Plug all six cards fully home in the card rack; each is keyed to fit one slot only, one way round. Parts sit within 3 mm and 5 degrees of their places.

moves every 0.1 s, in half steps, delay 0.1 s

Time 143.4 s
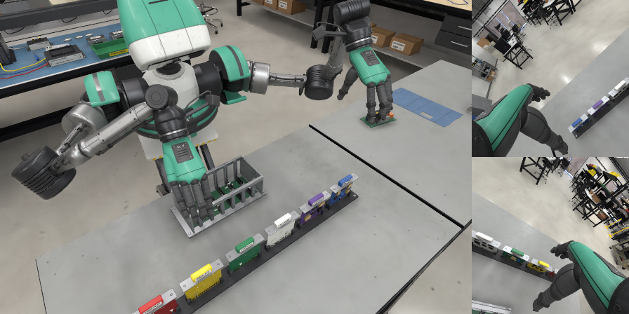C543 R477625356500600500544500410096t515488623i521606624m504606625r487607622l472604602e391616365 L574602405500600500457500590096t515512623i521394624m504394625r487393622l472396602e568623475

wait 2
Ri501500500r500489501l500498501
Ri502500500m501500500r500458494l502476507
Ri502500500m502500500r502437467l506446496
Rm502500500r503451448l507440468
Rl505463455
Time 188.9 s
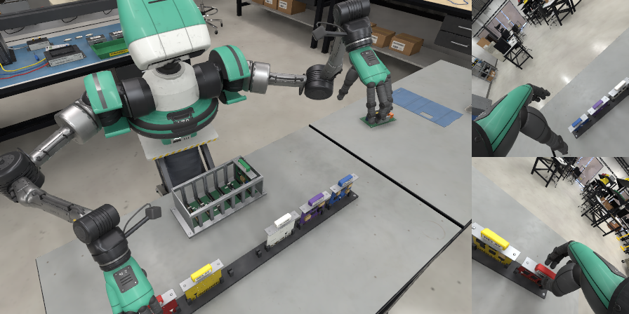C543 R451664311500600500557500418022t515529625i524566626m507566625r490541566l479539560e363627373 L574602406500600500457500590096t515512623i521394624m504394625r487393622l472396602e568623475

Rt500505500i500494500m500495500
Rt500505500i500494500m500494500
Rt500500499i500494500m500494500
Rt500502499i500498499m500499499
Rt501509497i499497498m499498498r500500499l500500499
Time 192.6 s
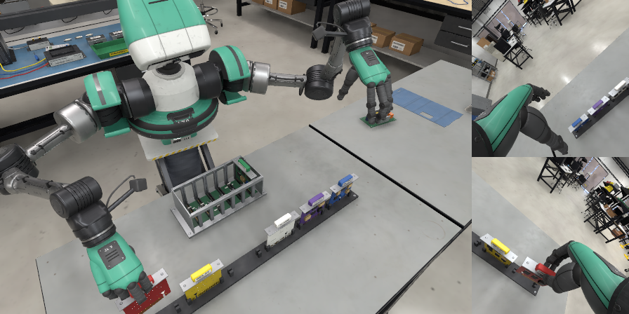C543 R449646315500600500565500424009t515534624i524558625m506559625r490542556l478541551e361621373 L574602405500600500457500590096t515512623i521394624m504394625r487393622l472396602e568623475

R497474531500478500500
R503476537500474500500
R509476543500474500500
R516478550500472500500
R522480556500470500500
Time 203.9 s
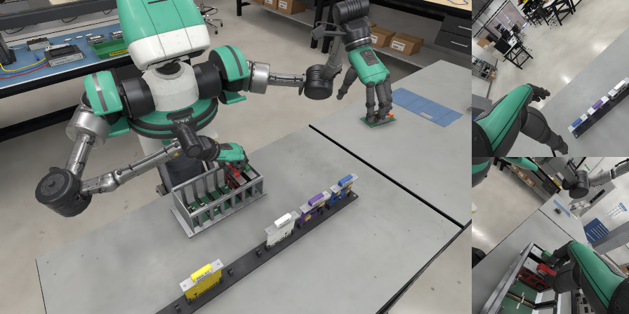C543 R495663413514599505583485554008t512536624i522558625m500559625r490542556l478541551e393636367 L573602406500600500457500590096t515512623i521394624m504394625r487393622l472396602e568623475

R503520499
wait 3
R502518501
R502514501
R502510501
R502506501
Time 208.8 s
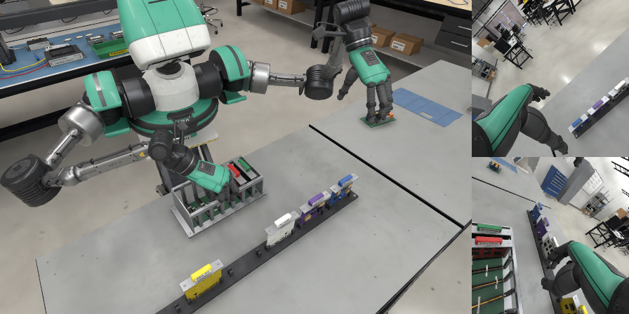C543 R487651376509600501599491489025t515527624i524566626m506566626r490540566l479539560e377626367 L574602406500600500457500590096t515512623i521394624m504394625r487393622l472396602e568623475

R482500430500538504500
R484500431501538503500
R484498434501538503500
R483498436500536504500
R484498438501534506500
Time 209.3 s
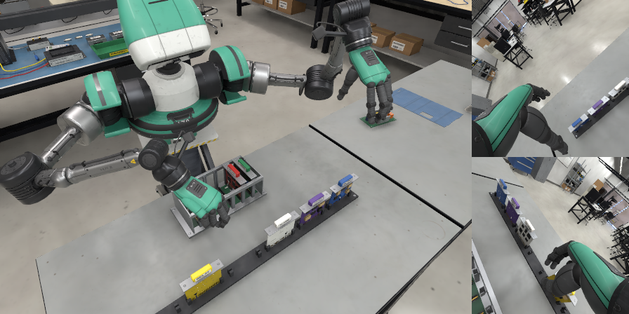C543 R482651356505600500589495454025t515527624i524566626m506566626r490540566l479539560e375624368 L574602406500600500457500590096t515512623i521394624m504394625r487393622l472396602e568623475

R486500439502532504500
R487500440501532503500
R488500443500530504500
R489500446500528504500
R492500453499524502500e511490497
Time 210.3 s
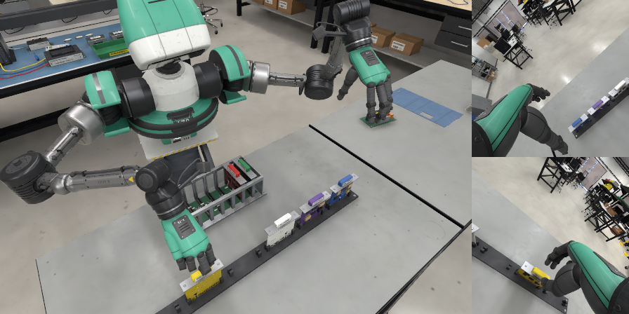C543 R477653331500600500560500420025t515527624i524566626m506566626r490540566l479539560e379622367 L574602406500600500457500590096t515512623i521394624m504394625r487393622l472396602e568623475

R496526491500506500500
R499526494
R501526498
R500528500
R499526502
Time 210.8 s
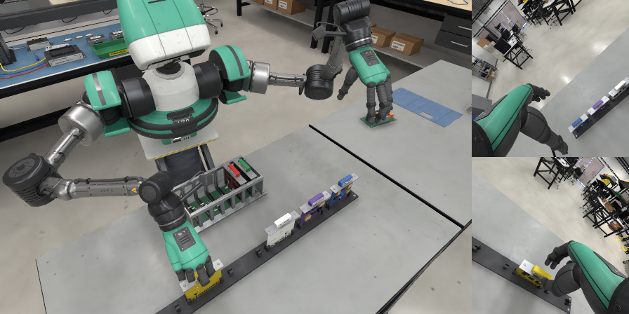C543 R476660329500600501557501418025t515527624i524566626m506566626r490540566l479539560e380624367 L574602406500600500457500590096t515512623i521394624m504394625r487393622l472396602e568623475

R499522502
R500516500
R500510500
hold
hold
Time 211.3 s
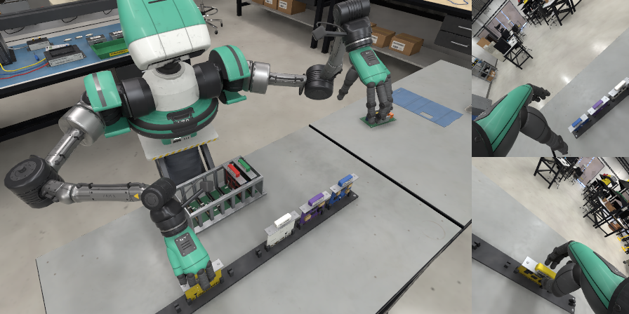C543 R476665329500600501557501418025t515527624i524566626m506566626r490540566l479539560e379627367 L574602406500600500457500590096t515512623i521394624m504394625r487393622l472396602e568623475

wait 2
Rt500503500i500496500m500497500
Rt500505500i500494500m500494500
Rt500505500i500493500
Rt500505500i500493500m500494500
Rt500504500i500493500m500494500
Rt500499500i500498500m500494500
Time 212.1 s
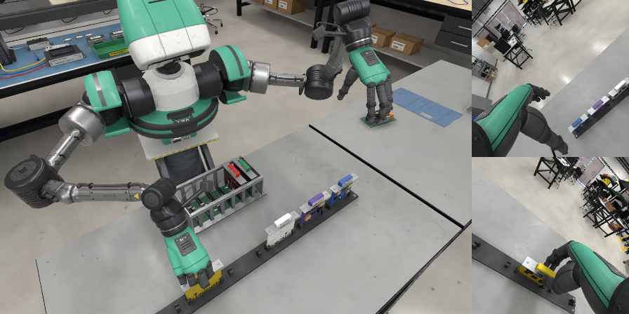C543 R476664329500600501557501418013t515532624i524559626m506560626r490540566l479539560e379627367 L574602406500600500457500590096t515512623i521394624m504394625r487393622l472396602e568623475

Rt500503499i499497499m500498499
Rt501510497i499495498m500498498r500500499l500500499
Rt501515496i499493498m500496497r500500497l500500497
Rt501515495i499493497m500495497
Rt501514496i498492497r500500497l501500497
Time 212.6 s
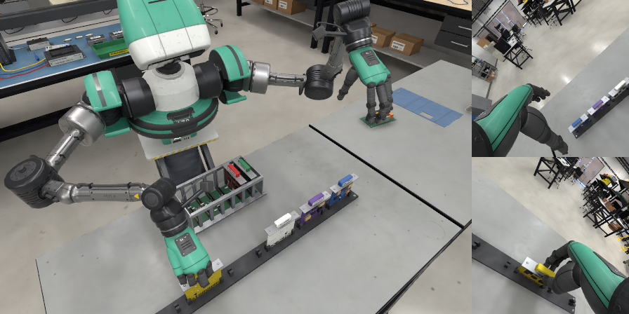C543 R476664329500600501557501418010t515533624i524557626m506557625r490540564l479539558e379627367 L574602405500600500457500590096t515512623i521394624m504394625r487393622l472396602e568623475

Rr500500497
Rl501501498
Rr500500497l500500498
hold
Rr500500497l500500498
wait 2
Rr499501499l500501499
R501496503
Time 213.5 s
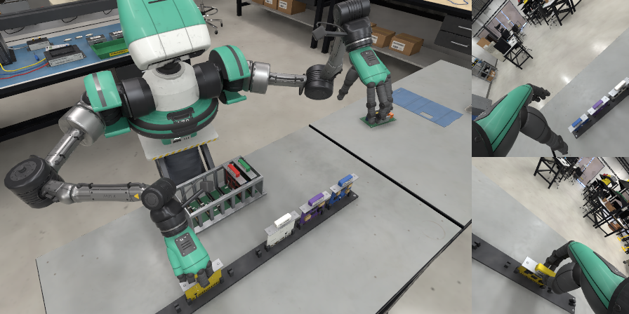C543 R476665329500600501557501418009t515533624i524557626m507557625r491540558l479540553e379627367 L574602405500600500457500590096t515512623i521394624m504394625r487393622l472396602e568623475

R500492500
R500486500r500501499l500501499
R500484500
R500482500
R500478500r500502499
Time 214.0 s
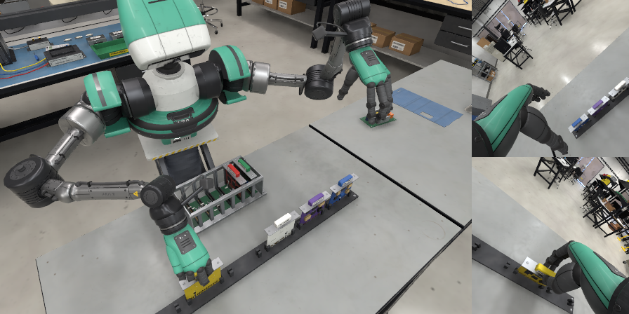C543 R476662330500600501557501418009t515533624i524557626m507557625r490542556l478541551e379626367 L574602405500600500457500590096t515512623i521394624m504394625r487393622l472396602e568623475

R500476500
R499474502e501484498
R499472502
R497470501
R499470502
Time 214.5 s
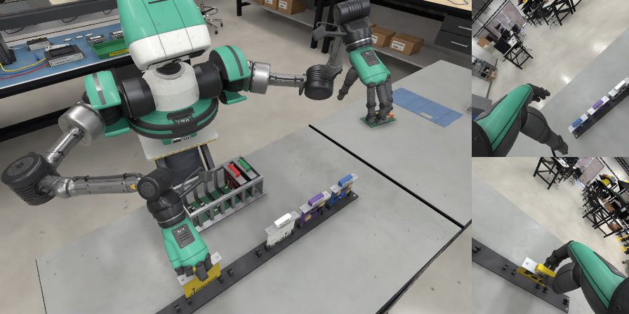C543 R476656330500600500557501418009t515533624i524557626m507558625r490543556l478541551e380623367 L574602405500600500457500590096t515512623i521394624m504394625r487393622l472396602e568623475

R498468503500496500500
R496466507500494500500
R493466512500490500500
R489466517500488500500
R487468520500484500500
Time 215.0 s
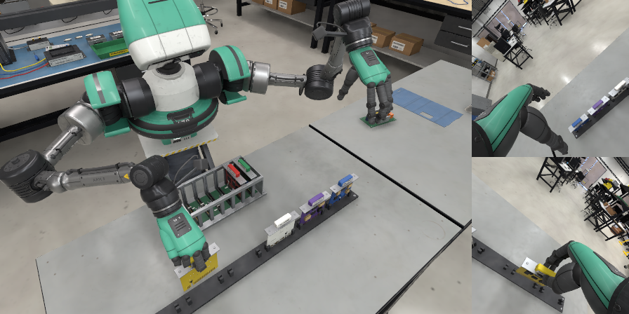C543 R475648331500600500561500421009t515533624i524557626m507558625r490543556l478541551e379621367 L574602405500600500457500590096t515512623i521394624m504394625r487393622l472396602e568623475

R486468522500480500500
R486470527500476500500
R490470531500474500500
R493474534500472500500
R497476538500470500500
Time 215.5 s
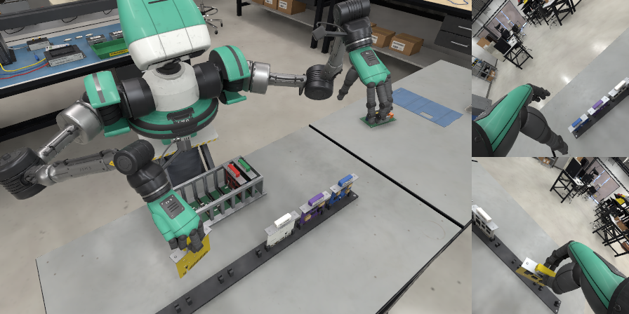C543 R472641337500600500574500432009t515533624i524557626m507558625r490543556l478541551e374619368 L574602405500600500457500590096t515512623i521394624m504394625r487393622l472396602e568623475

R500480542500466500500e488492504
R502480546501466498500
R503482552501464498500
R504484554502464501500t503514496
R506488555502462501500
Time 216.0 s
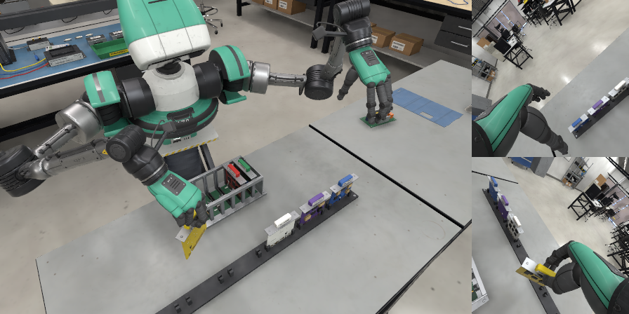C543 R473636349500600500591499459009t515533624i524557626m507558625r490543556l478541551e372618369 L574602406500600500457500590096t515512623i521394624m504394625r487393622l472396602e568623475

R507492556500462500500
R510496560500462500500
R510496560500462500500
R512498561502460501500
R510498560502462501500
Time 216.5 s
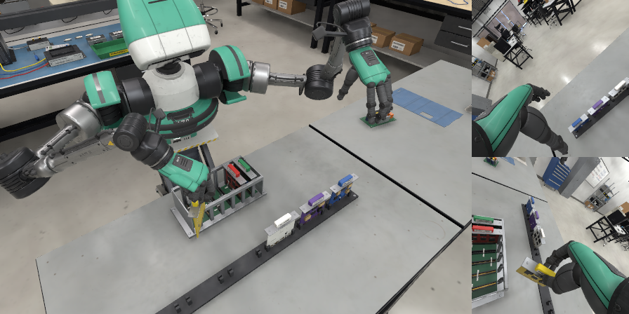C543 R475634364500600499600500491009t515533624i524557626m507558625r490543556l478541551e373619368 L574602406500600500457500590096t515512623i521394624m504394625r487393622l472396602e568623475

R510498560500462500500e515500495
R511498558501464498500
R512498557501466498500
R512498557500466500500
R509500555500468500500
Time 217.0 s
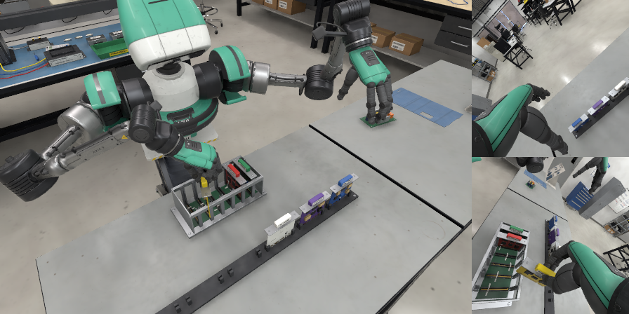C543 R478634379501600500597499523009t515533624i524557626m507558625r490543556l478541551e377620367 L574602406500600500457500590096t515512623i521394624m504394625r487393622l472396602e568623475

R509500555502470501500
R506500551502472501500
R507498549500474500500
R506498544500478500500
R504500540500480500500
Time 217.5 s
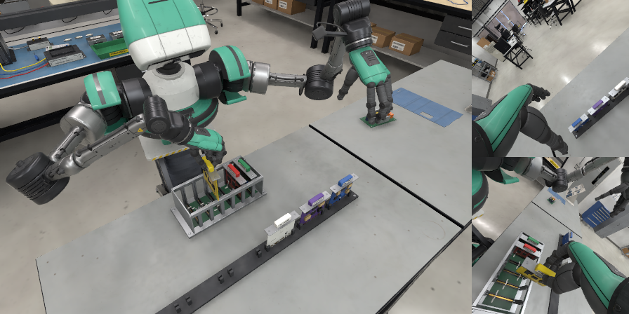C543 R480634392500600499588500547009t515533624i524557626m507558625r490543556l478541551e384621366 L574602405500600500457500590096t515512623i521394624m504394625r487393622l472396602e568623475

R500502535500484500500
R498504529501488498500
R495508523503492499500e497500501
R495512520
R493512515500498500500
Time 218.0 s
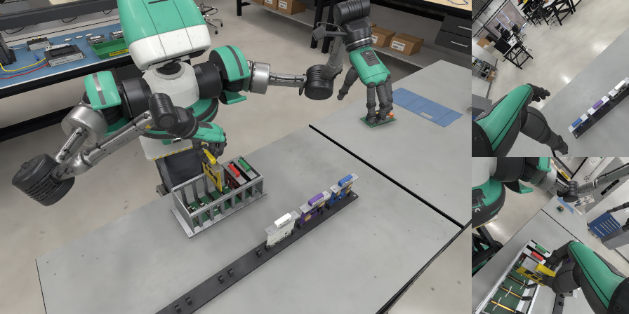C543 R480635399501600500583499556009t515533624i524557626m507558625r490543556l478541551e387622365 L574602406500600500457500590096t515512623i521394624m504394625r487393622l472396602e568623475

R494512510
R494512506
R498510503
R500508500
hold
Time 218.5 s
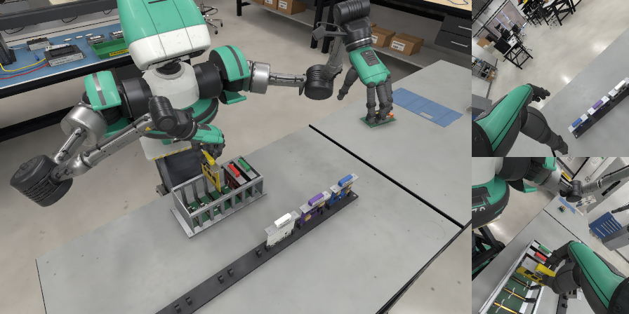C543 R478639401501600500582499557009t515533624i524557626m507558625r490543556l478541551e385623366 L574602405500600500457500590096t515512623i521394624m504394625r487393622l472396602e568623475

R500502500
hold
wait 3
R502500501499500502500
R503502499501502503500
R503504499
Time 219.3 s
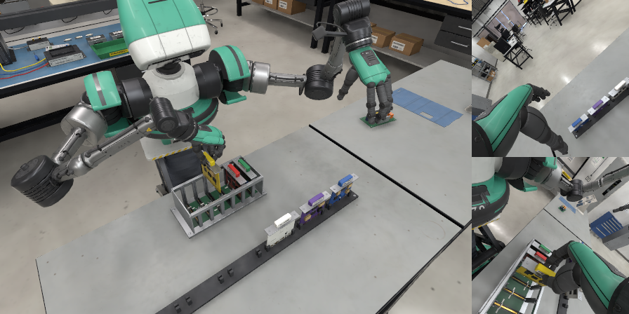C543 R479640401500600500582500557009t515533624i524557626m507558625r490543556l478541551e386623366 L574602406500600500457500590096t515512623i521394624m504394625r487393622l472396602e568623475

R503504499501502503500
R503502499501502503500
R503504499
R501506498
R500510500
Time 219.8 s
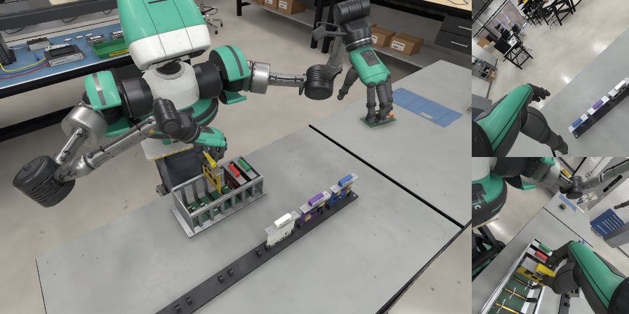C543 R479641401498600501583501556009t515533624i524557626m507558625r490543556l478541551e387623365 L574602406500600500457500590096t515512623i521394624m504394625r487393622l472396602e568623475

R500510500
R499510502
R500508500
R500508500
R500510500
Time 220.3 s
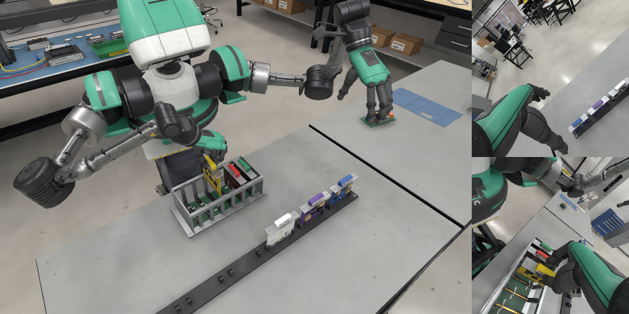C543 R479643401498600501583501556009t515533624i524557626m507558625r490543556l478541551e386625366 L574602406500600500457500590096t515512623i521394624m504394625r487393622l472396602e568623475

R499510502
R499510502
R500506500
hold
R500500500
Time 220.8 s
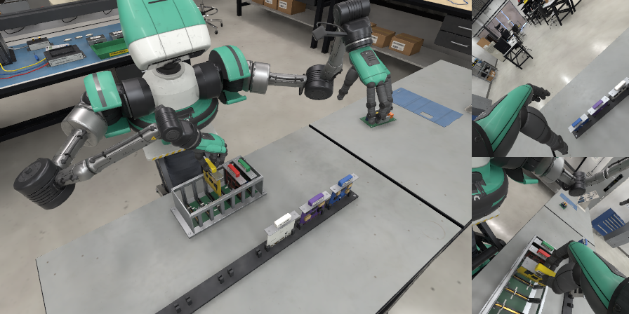C543 R479646401498600501583501556009t515533624i524557626m507558625r490543556l478541551e386626366 L574602406500600500457500590096t515512623i521394624m504394625r487393622l472396602e568623475

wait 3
R499502502
R499508502
R499512502
R500510500
R500510500
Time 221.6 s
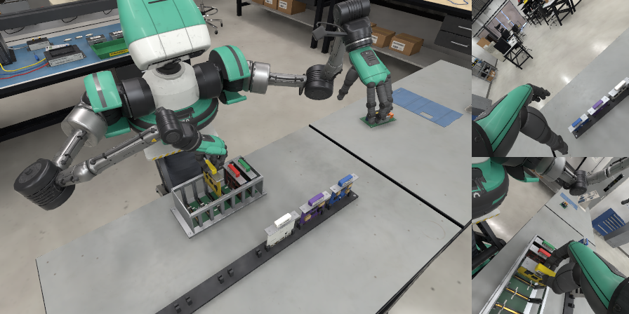C543 R479648401498600501583501556009t515533624i524557626m507558625r490543556l478541551e385627366 L574602406500600500457500590096t515512623i521394624m504394625r487393622l472396602e568623475

R500510500
R499512502
R499510502
R500510500
R500510500
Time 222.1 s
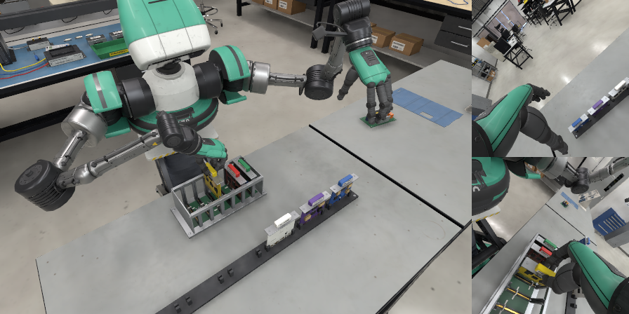C543 R479651401498600501583501556009t515533624i524557626m507558625r490543556l478541551e385628366 L574602406500600500457500590096t515512623i521394624m504394625r487393622l472396602e568623475

R500510500
R500510500t501514495i499493497m499495498
R500510500
R500510500
R500510500
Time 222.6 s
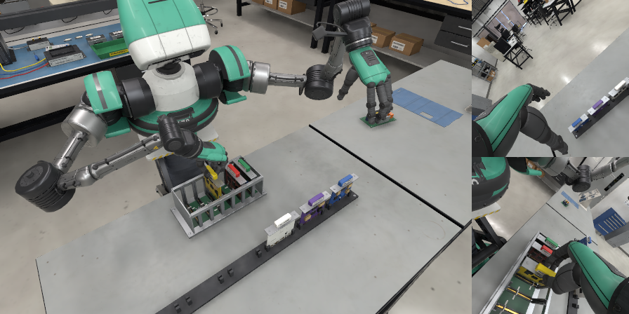C543 R479654401498600501583501556009t515533624i524557626m506558625r490543556l478541551e384630366 L574602406500600500457500590096t515512623i521394624m504394625r487393622l472396602e568623475

R500510500
R499512502
R499512502
R500512500
R500514500
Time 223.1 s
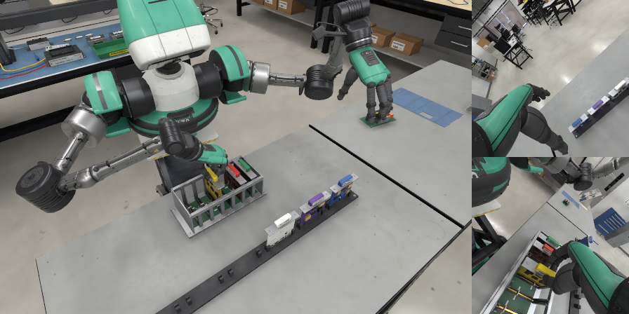C543 R479656401498600501583501556009t515533624i524557626m506558625r490543556l478541551e384631367 L574602406500600500457500590096t515512623i521394624m504394625r487393622l472396602e568623475

R500516500
R500516500
R500516500
R500516500
R499516502
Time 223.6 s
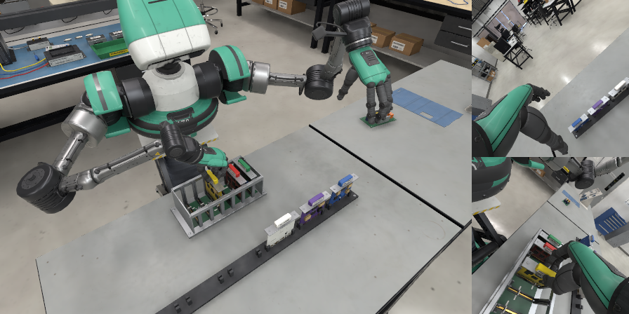C543 R480659401498600501583501556009t515533624i524557625m506558625r490543556l478541551e383632367 L574602406500600500457500590096t515512623i521394624m504394625r487393622l472396602e568623475

R500514500
hold
R500508500
hold
hold
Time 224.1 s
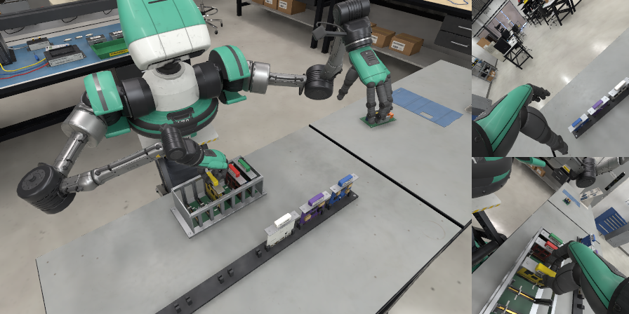C543 R480660401498600501583501556009t515533624i524557625m506558625r490543556l478541551e383633367 L574602406500600500457500590096t515512623i521394624m504394625r487393622l472396602e568623475

hold
Rt503522492i497488496m500491496r500500501l500500501
Rt505533485i496483493m499486493
Rt505535483i496482492m499485492
Ri496482492r500500499
Rm500485493l500500499
R499506502
R499508502
R499510502
R500510500
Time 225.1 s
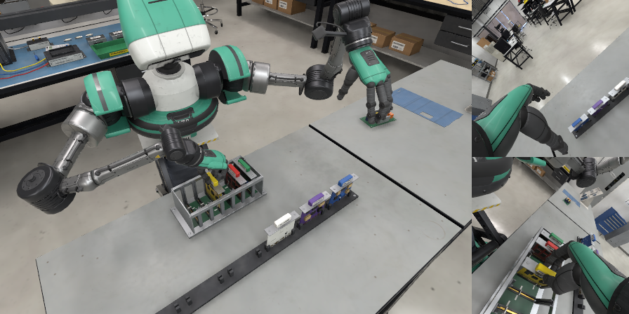C543 R479661401498600501583501556008t515534624i525556626m505557625r490543556l478542551e383633367 L574602406500600500457500590096t515512623i521394624m504394625r487393622l472396602e568623475

R500510500
R500510500
R500512500
R500512500
R500514500
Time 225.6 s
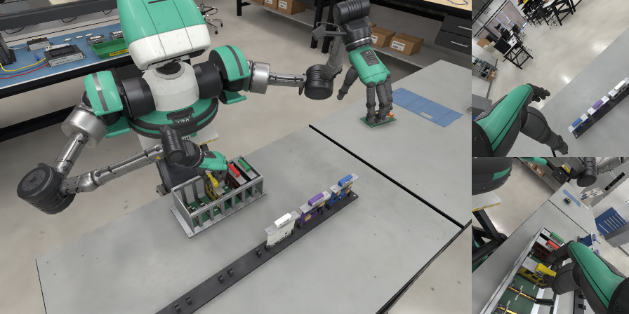C543 R479662401499600501583501556008t515534624i525556625m505557625r490543556l478542551e382634367 L574602406500600500457500590096t515512623i521394624m504394625r487393622l472396602e568623475

R500514500
R500516500
R500516500e497500501
R500518500e497500501
R499516502
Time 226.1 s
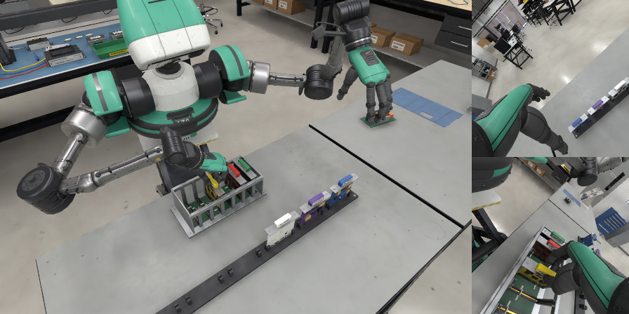C543 R479663401499600501583501556008t515534624i525556625m505557625r490543556l478542551e382634368 L574602406500600500457500590096t515512623i521394624m504394625r487393622l472396602e568623475

R499518502
hold
Ri495482492m500484491
hold
hold
hold
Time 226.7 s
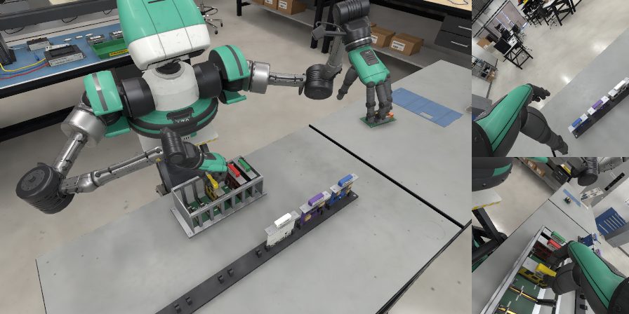C543 R479664401499600501583501556008t514534624i522556625m507557625r490543556l478542551e382634368 L573602406500600500457500590096t515512623i521394624m504394625r487393622l472396602e568623475

R500514500
R500512500
R500508500
R500506500
R498502499
R498498499
R500496500
R500494500
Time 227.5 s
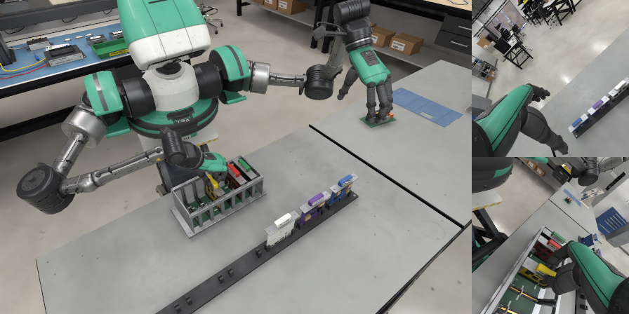C543 R479663401498600501583501556008t514534624i521557625m507557625r490543556l478542551e382634368 L574602406500600500457500590096t515512623i521394624m504394625r487393622l472396602e568623475

hold
hold
R499498502
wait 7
Rt504533485i499481491
Rt502516495i500491497m499492497
R499500502t499500500i498500500m500500501
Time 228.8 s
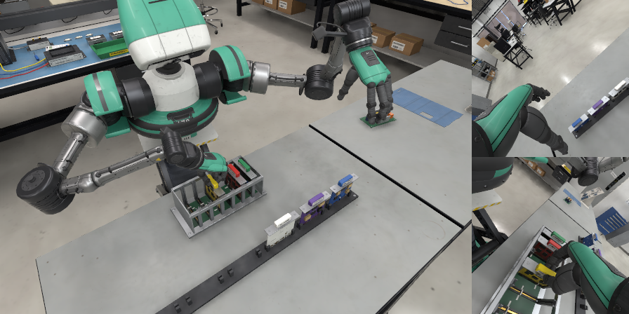C543 R479663401498600501583501556008t514534624i524556625m507557625r490543556l478542551e382634367 L574602405500600500457500590096t515512623i521394624m504394625r487393622l472396602e568623475

Rt499500500i495502500m500501500
Rt499499500i498502500m500502500
Rt500499499i498502500m500502499
R500500500t500498499i499503500m500503499
Rt500497500i499503500
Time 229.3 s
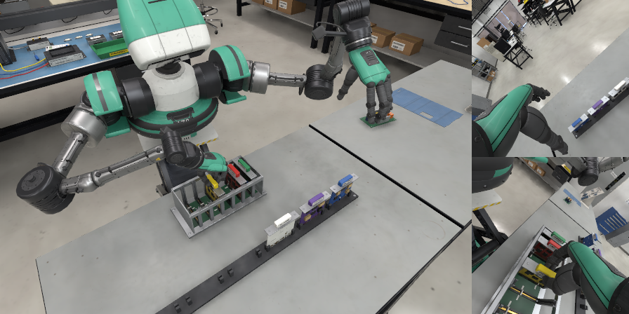C543 R479663401498600501583501556013t514531624i522559626m507559625r490543556l478542551e382634368 L574602406500600500457500590096t515512623i521394624m504394625r487393622l472396602e568623475

Rt500498500m500502500
Rt501500501i501502500m500502501r500498504l501499504
Ri502502500r500499504l500499503
Rt501502500r500498507l501498506
Ri502501500l500500503
